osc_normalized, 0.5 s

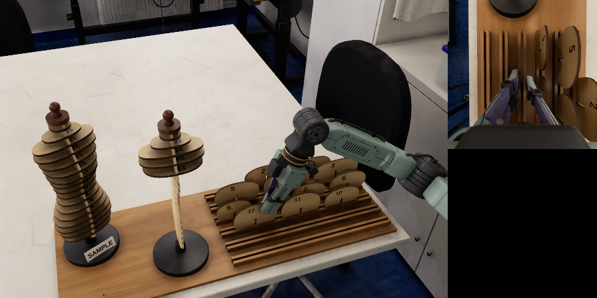R 372 586 83, -20 32 -93, 85 52 0, 12. Base. Camera -487 493 950, 76 18 -62, 23 -97 0

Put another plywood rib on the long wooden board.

[-0.013, -0.023, 0.174, 0.018, -0.022, 0.000, 0.80, 0.000, 0.000, 0.000]
